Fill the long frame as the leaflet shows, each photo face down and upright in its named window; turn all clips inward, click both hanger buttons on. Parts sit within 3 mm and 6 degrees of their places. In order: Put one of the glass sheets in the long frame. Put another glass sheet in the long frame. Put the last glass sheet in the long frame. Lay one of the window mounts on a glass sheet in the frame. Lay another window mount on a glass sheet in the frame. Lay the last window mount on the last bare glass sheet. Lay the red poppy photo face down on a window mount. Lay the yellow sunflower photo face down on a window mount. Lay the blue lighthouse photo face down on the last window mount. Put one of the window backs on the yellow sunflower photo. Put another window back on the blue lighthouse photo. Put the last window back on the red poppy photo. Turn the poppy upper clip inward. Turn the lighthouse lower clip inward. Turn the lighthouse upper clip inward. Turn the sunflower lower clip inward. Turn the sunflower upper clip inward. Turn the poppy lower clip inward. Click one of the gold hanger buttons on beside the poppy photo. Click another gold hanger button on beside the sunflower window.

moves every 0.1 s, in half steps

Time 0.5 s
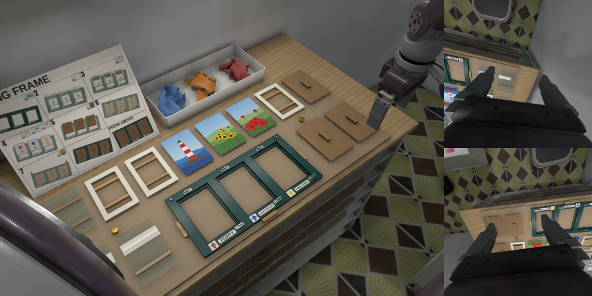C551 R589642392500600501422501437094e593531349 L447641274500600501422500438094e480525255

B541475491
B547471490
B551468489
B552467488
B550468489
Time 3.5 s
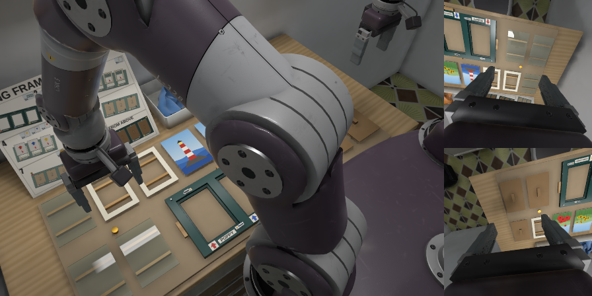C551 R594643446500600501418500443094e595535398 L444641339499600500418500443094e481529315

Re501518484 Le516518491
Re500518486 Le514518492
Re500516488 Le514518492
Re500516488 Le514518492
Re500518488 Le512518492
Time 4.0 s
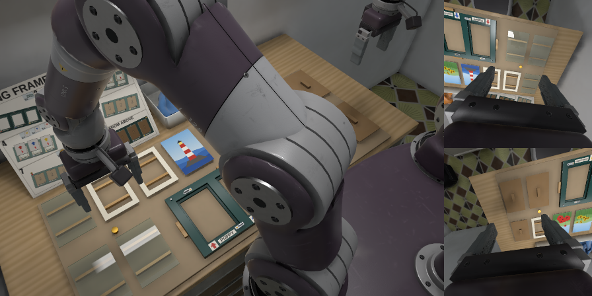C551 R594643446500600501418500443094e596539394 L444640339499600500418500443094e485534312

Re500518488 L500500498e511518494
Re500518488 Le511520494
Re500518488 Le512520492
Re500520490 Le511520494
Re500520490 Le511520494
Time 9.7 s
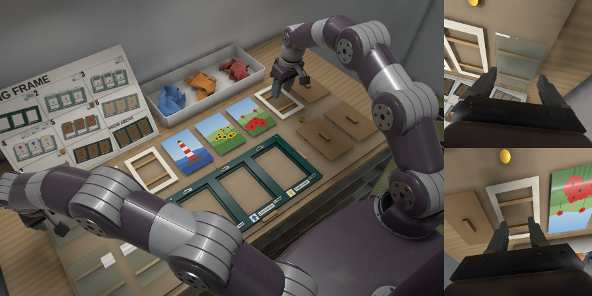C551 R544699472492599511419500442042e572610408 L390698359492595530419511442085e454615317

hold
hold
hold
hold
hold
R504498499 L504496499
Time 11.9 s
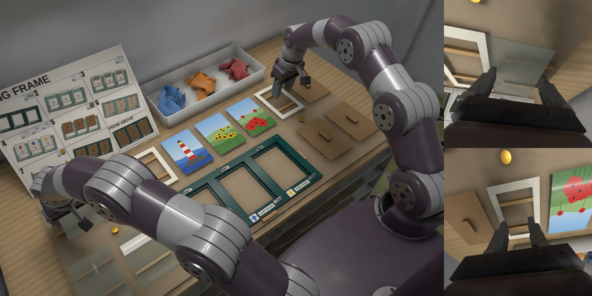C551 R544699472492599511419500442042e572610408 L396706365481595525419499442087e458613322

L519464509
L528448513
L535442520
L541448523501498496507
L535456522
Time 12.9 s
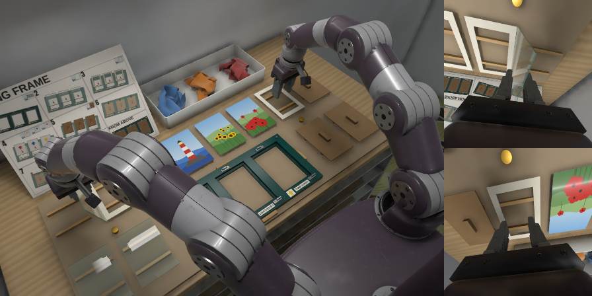C551 R544699472492599511419500442042e572610408 L404690370482595525419500442010e466602323

hold
hold
hold
L503486494
L506462489
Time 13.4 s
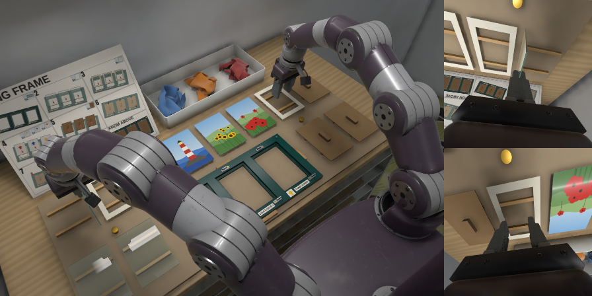C551 R544699472492599511419500442042e572610408 L404688370482595525419500442001e467601323

L520448487
L542452489502500498500
L567466500505500495500
L592482510505500493500
L607492515505500493500
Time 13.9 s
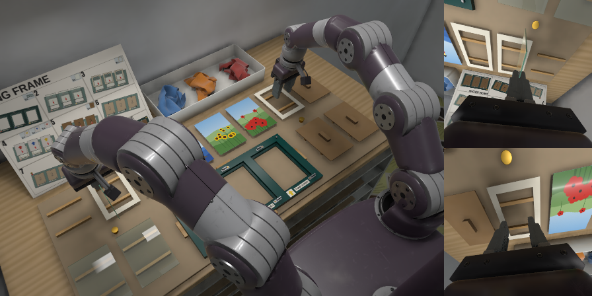C551 R544699472492599511419500442042e572610408 L421679370485595528419504442001e477590319

L613494516508500491500
L615494514508502491500
L613496514508502491500
L613498514508500491500
L613498516508500491500
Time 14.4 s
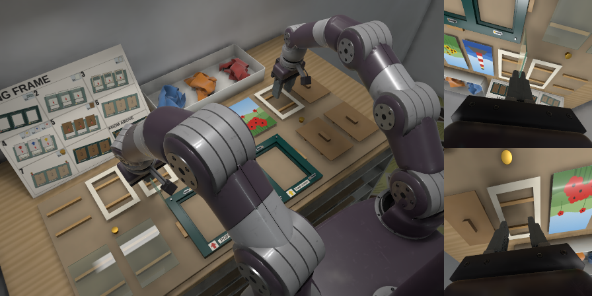C551 R544699472492599511419500442042e572610408 L452678374491593535419513442001e494582316

L613500516508502491500
L613502514508502489500
L611504513508500489500
L613506514508500491500
L613506514508502491500
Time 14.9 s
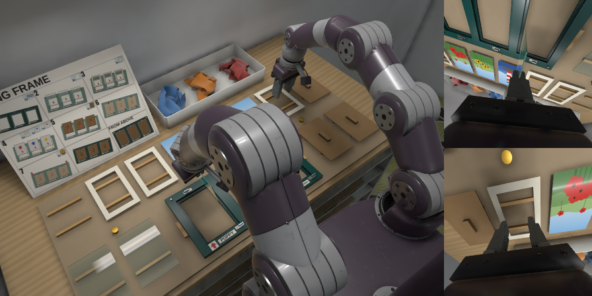C551 R544699472492599511419500442042e572610408 L483680379497591541421523444001e507578312

L611506513508502491500
L611508513508502491500
L611508515508502489500
L597506513508500491500
L572502508505500493500
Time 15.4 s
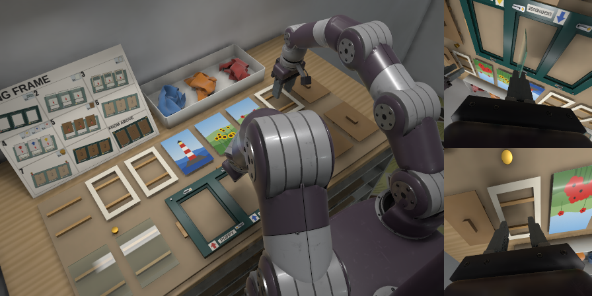C551 R545699472492599511419500442042e572610408 L511683383503588547422532446001e516579311

L544500504503502494500
L520498499
hold
hold
hold
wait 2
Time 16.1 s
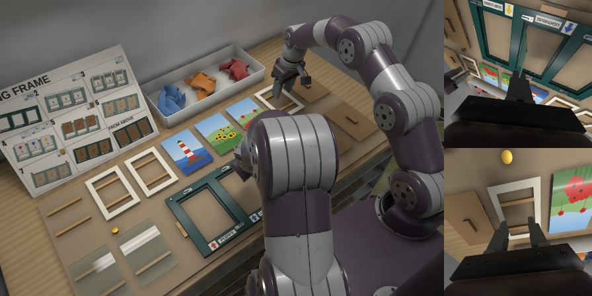C551 R545699472492599511419500442042e572610408 L515683384505588548422534447001e517579311

L498498498
hold
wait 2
L505510497502500500500
L511522496
L511518496
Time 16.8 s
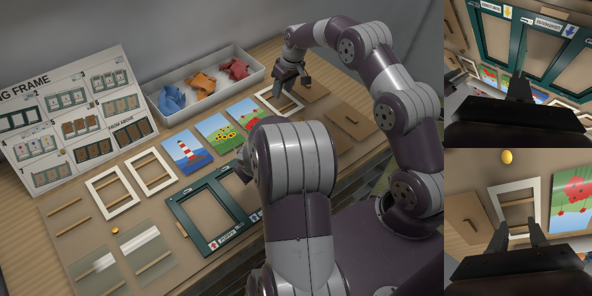C551 R545699472492599511419500442042e572610408 L516686383505587548422534447001e518582311

L507512497
L507508495
L507502493500500498500
L503502494495500495500
L498506500491500492500
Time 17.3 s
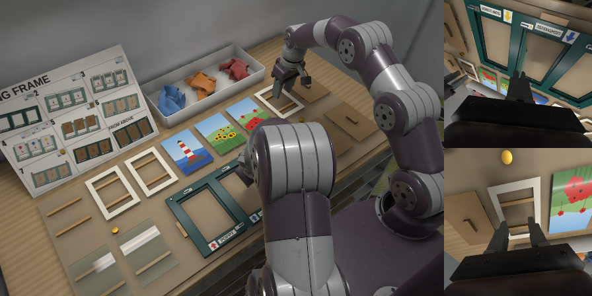C551 R545699472492599511419500442042e572610408 L517688383507588546423534446001e518583312

L501506504493502495500
Re500504500 L503504505e498494526
L504502501500500500500e500500514
L502504498500500500514
L502502498500500500513
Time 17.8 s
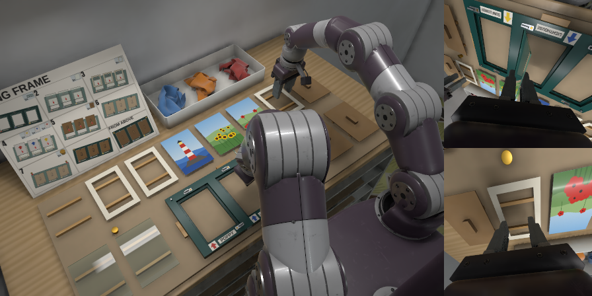C551 R545699472492599511419500442042e572611408 L518690384509589544423534446015e517583317

hold
hold
L496500497502500500507
L482504487
L470508476500500500506
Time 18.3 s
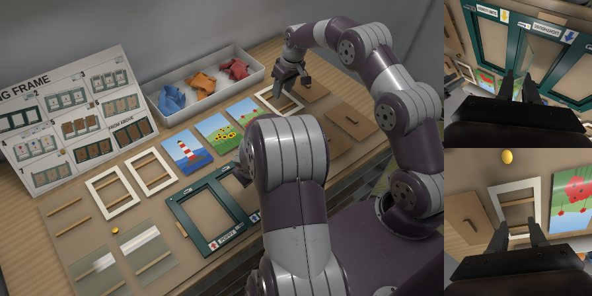C551 R545699472492599511419500442042e572611408 L515691383509589544423534446028e516584315

L464518473
L464528473e487520494
Re499498504 L470536476e488526498
Re499494504 L477542482e489532502
L484536487e490526508
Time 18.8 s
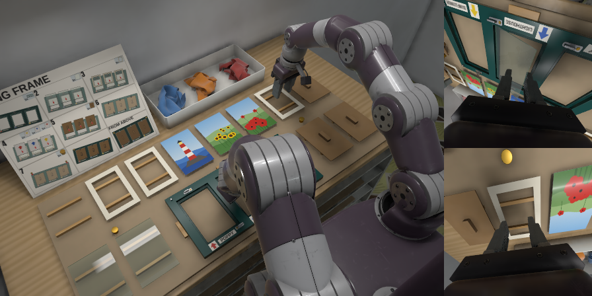C551 R544699472492599511419500442042e572610408 L507700377509589544423534446028e513591313

Re500502500 L490526488500498500505e493520505
L493514491e495508505
R500496498 L495504493500500500497e495500505
L493500493
L491496492
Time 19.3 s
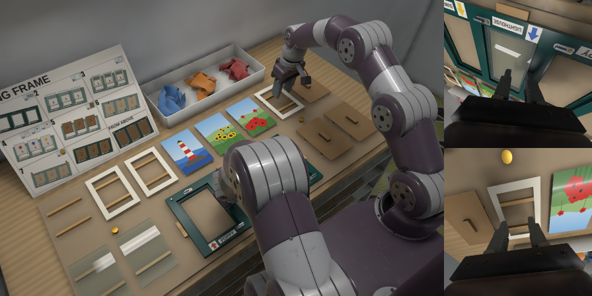C551 R544699472492599511419500442042e572610408 L505703375509589544424535446030e512593314

L492486490
L493476491
Re500504500 L495464495e498464502
Re500506500 L496458497e497456506
L498472498
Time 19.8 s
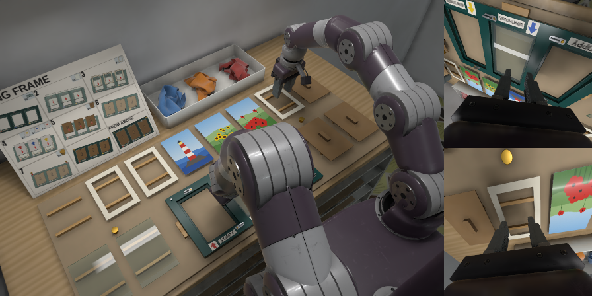C551 R545699472492599511419500442042e572611408 L503695374509589544424534446030e511586313

hold
hold
hold
L486498489496500501508
L470500476491500503527
L448502462485500505500
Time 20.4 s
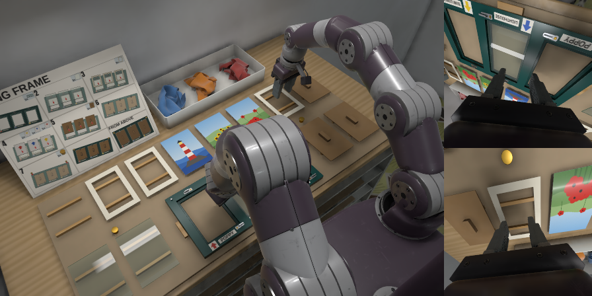C551 R545699472492599511419500442042e572611408 L500695372508591541423532445057e509583314

L430502449480502509519
L421504444476502508500
L419506441476502510510
L417508439476500510500
L417508439474500510500
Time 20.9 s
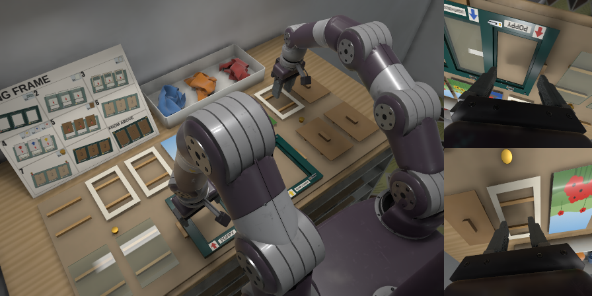C551 R544699472492599511419500442042e572611408 L479696357502598522420515441086e498578318

L417508439474502510500
L417510439476502512500
L417510439476500512500
L422508444476500510500
L439504457480500509500
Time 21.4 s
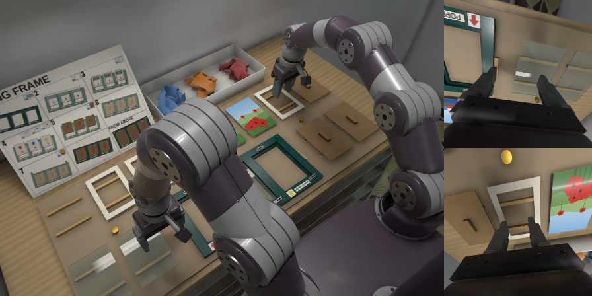C551 R544699472492599511419500442042e572610408 L456698341494600500419495442086e487582318

L460502471486500508500
L480500484
hold
hold
hold
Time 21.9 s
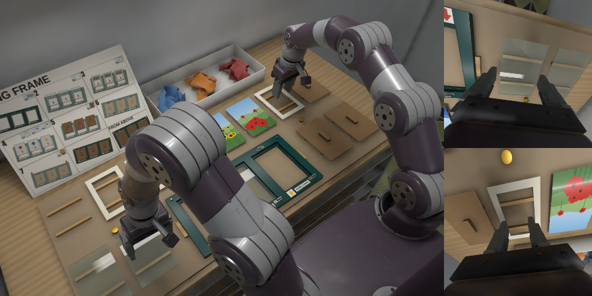C551 R544699472492599511419500442042e572610408 L451699338491599494419489442086e485583318

L498516500498502500500
L496534501
L498538502
L498530498500500502500
L490516490
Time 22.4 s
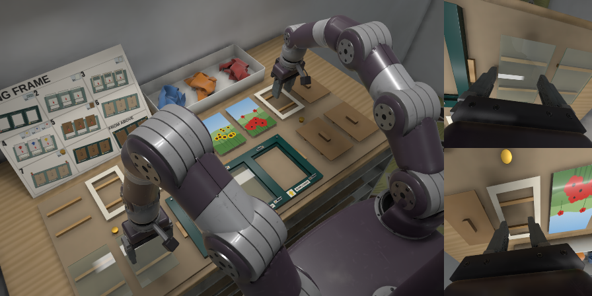C551 R544699472492599511419500442042e572610408 L450707338491599493419488443086e480588322

L482504485502498498500
L481502482505498495500
L480502484508500491500
L482502487508500489500
L486500489506500491500
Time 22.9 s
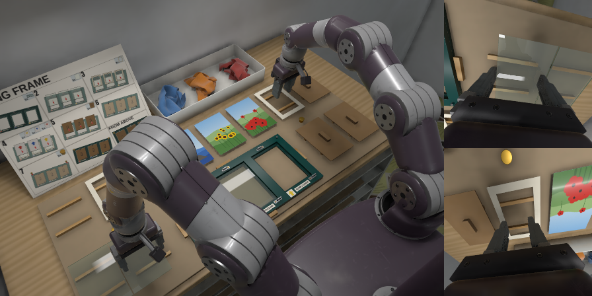C551 R544699472492599511419500442042e572610408 L445708334497600497419496442086e475589318

L492498490505500495500
L491494492
L490482490
L484464487
L475448481
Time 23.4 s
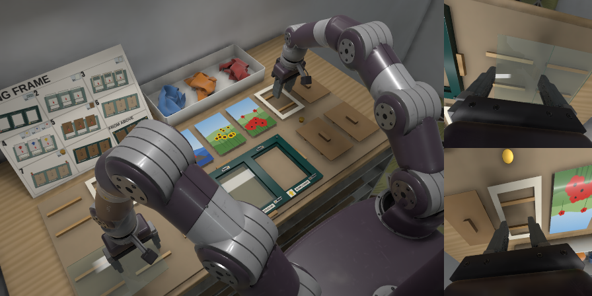C551 R545699472492599511419500442042e572610408 L443705333501600500419501442089e475587314

L468442476
L460450471497500504506
L462462471497500506490
L473482479
L490498490497500504460
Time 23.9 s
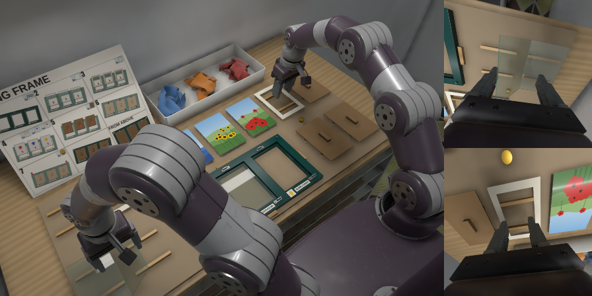C551 R544699472492599511419500442042e572611408 L436691328501600500419501442080e479583308

L498498498498500502460
L502500498498500502460
L500504498498500502460
hold
hold
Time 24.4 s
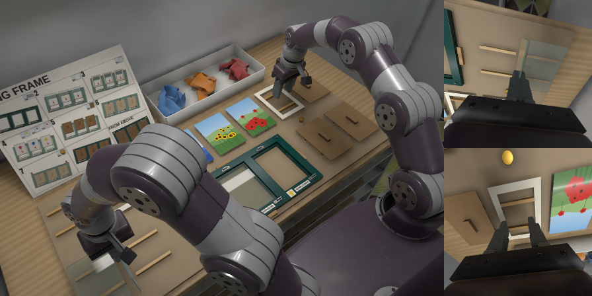C551 R545699472492599511419500442042e572611408 L436691328500600499418499442001e479583308

L501496496
L503474496
L504448501
L518446511499500504500
L536460525497500508500
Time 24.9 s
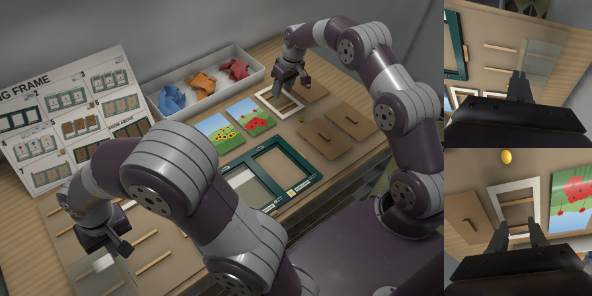C551 R544699472492599511419500442042e572610408 L437683329498600499418498442001e485579307

L560476541494500511500
L578488552493500515500
L585494558493500517500
L587498560493500515500
L587504560493500515500
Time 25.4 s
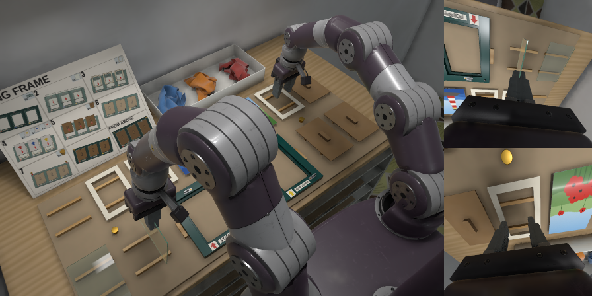C551 R544699472492599511419500442042e572610408 L455680342485599493420484443001e500574312

L585508559493500515500
L585514559493500515500
L582516555493500515500
L565512544496500511500
L545510530497500506500
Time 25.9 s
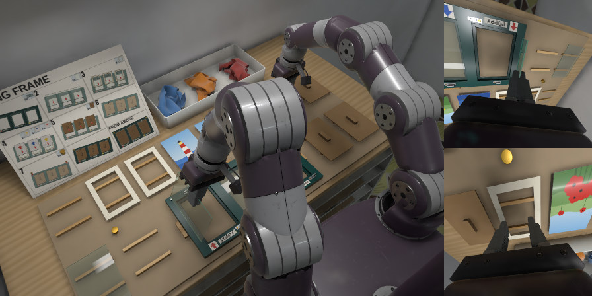C551 R544699472492599511419500442042e572610408 L478683358470594485424467444001e510577323

L524506514500500502500
hold
L500498498
hold
L500500498
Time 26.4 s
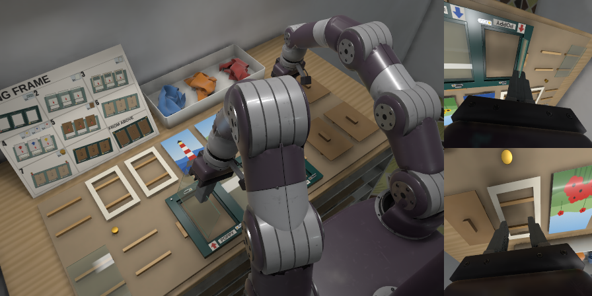C551 R544699472492599511419500442042e572610408 L482684361468594485424465445001e511578325

L501510496502500498500
L499518492
L497518491
L497514491
L502508490
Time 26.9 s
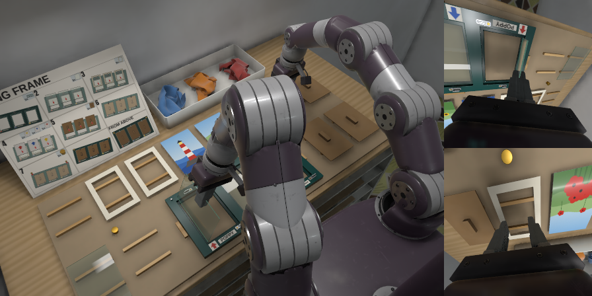C551 R544699472492599511419500442042e572610408 L482688360469594485424466444001e510579327

L504502489498500498500
L501504494495500495500
L496508499491500494500
L494506499491500494500
L494502497
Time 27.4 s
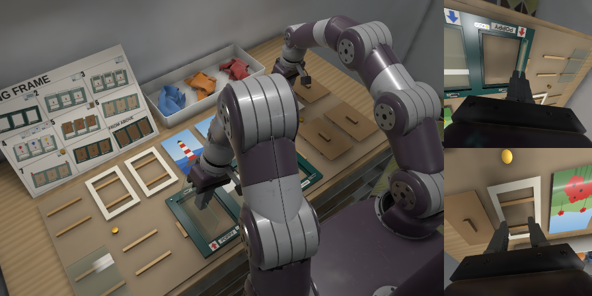C551 R544699472492599511419500442042e572610408 L481690359473594480423466446001e509581330

L495502495500500500500
L499504496502500500515
L498504498502500500513
L498502498
hold
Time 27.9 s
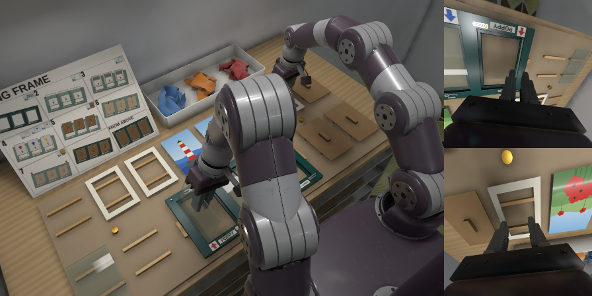C551 R545699472492599511419500442042e572611408 L481691359473594481423467446014e508581330

L502500500500500500508
L514504511
L529510521500500502510
L536518525
L537528523
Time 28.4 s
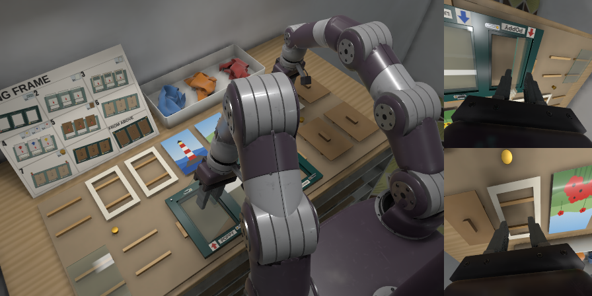C551 R544699472492599511419500442042e572610408 L486693363472594480423466446028e511583334

L529538517
L522540512
L517536509
L511528506500500498505
L508514503
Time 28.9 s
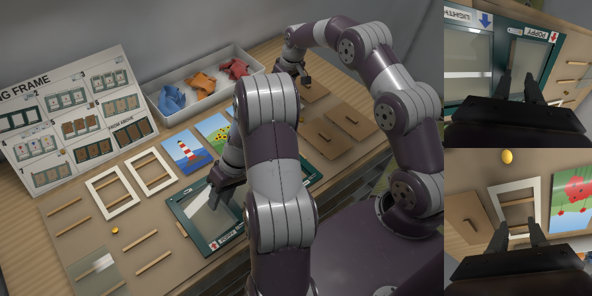C551 R545699472492599511419500442042e572610408 L492703367472594480423466446033e513590343

L506504503502500500496
L508500503
L510496504
L508486503
L508476501
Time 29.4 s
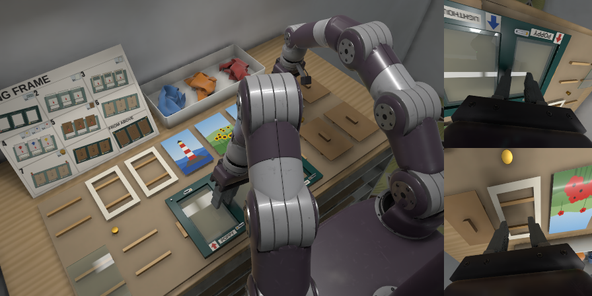C551 R545699472492599511419500442042e572610408 L494703369472594481423466446029e514590343

L506464501
L502458500
L500472498
L500490498
hold
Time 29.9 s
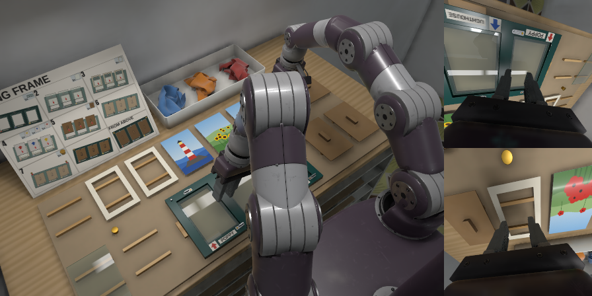C551 R545699472492599511419500442042e572610408 L495696369472594481423466446029e515586339

hold
L484498485501500496507
L464498471503500494521
L442498457508500491500
L425500442508500489514
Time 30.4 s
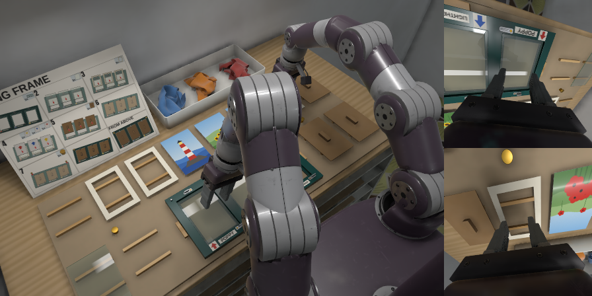C551 R545699472492599511419500442042e572610408 L490696366475595482422469445050e510584335

L418500437508500489500
L418500437508500489514
L415500439508500489500
L415500439508500489507
L416500437508498489500
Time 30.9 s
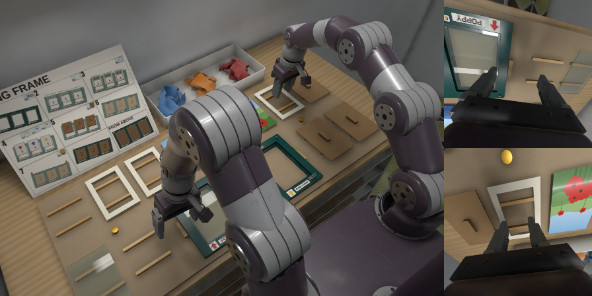C551 R544699472492599511419500442042e572611408 L464696347488599491419485443085e494581322

L418502437508498489500
L415504439508500489500
L415504439508500489500
L416504437508500489500
L415504439508498491500
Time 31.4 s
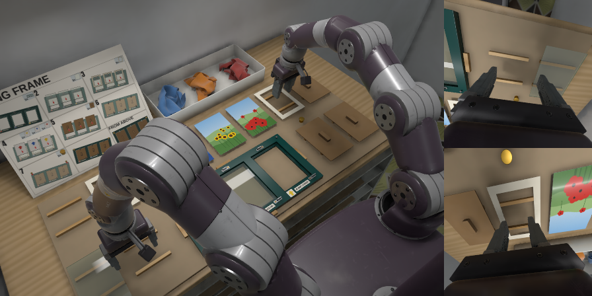C551 R544699472492599511419500442042e572610408 L441697330501600500418501442085e478584311

L417504439508498491500
L421506442506500491500
L435506454505500493500
L457504468503500494500
L479500482
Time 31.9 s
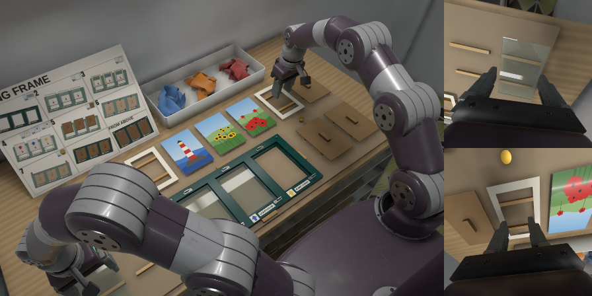C551 R544699472492599511419500442042e572610408 L422699316510599506419511442085e464593302

hold
hold
hold
hold
L500498500502500500500
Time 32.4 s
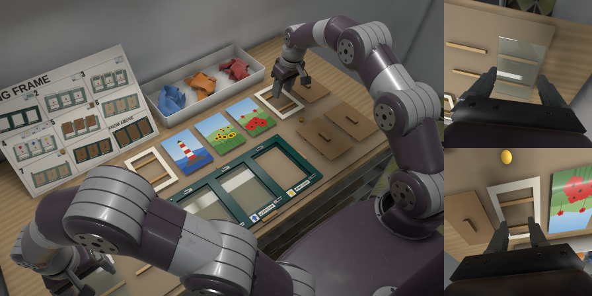C551 R544699472492599511419500442042e572610408 L421699316509599506419511442085e464593302

L498508502
L490524500
L490532500
L496534501
L508524503
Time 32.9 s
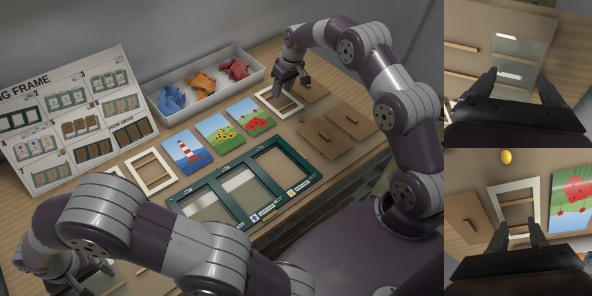C551 R544699472492599511419500442042e572610408 L419706316510599506419512442085e460598302

L519510509500500502500
L522500512
L520496512
L518498511497498504500
L518502511494498509500
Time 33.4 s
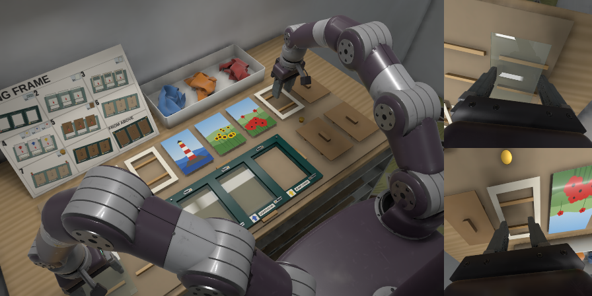C551 R544699472492599511419500442042e572610408 L424707319507600505419509442085e462596305

L518502511494500511500
L518500511494500509500
L517500509495500507500
L515498507
L517490507
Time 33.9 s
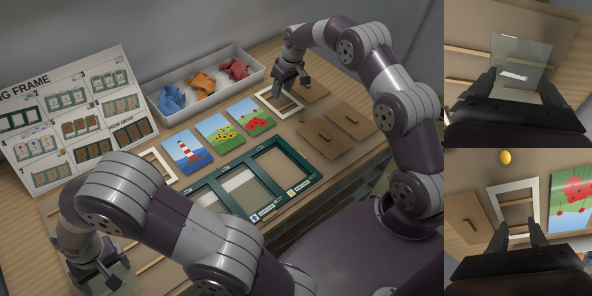C551 R544699472492599511419500442042e572611408 L426707322499600500419499442088e466593308

L521474510
L528456513
L537444521
L542446526501500494505
L546456526
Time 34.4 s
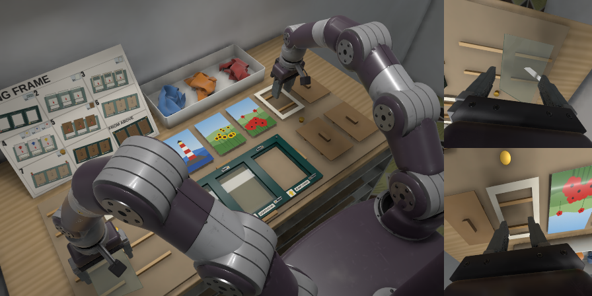C551 R544699471492599511419500442042e572611408 L430694325497600498419496442089e475585308

L539474521505500493490
L513486508502500498460
L502494498500500498460
L500498498502500498460
L500498498502500500461
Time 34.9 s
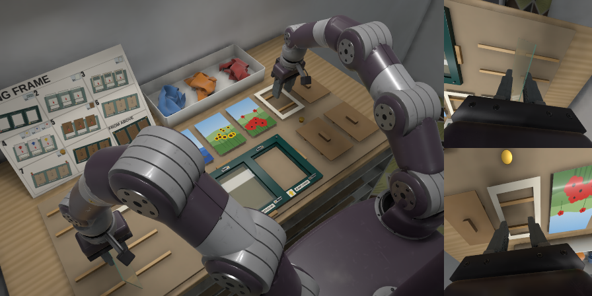C551 R544699472492599511419500442042e572610408 L435691328500600500419500442025e479583308

hold
hold
hold
L500486498
L500460498
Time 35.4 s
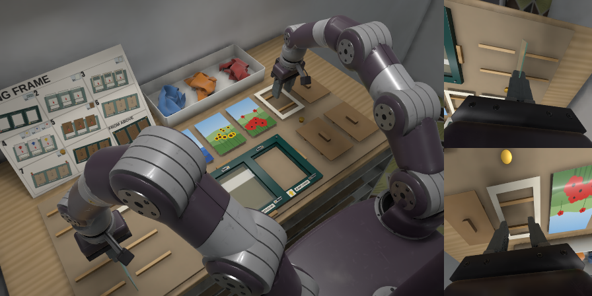C551 R544699472492599511419500442042e572611408 L435690328500600500419500442001e479582308

L509448506
L526454517502500498500
L547468531503500496500
L571484547505500495500
L585494558505500493500
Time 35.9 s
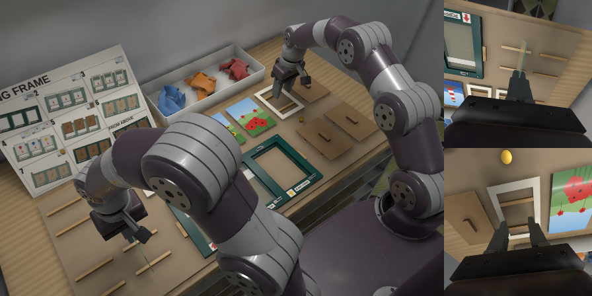C551 R544699472492599511419500442042e572611408 L447680336502600503419503442001e489577307

L589496560505500493500
L591496562507500493500
L591496561507500493500
L591496561508502491500
L591498561508502491500
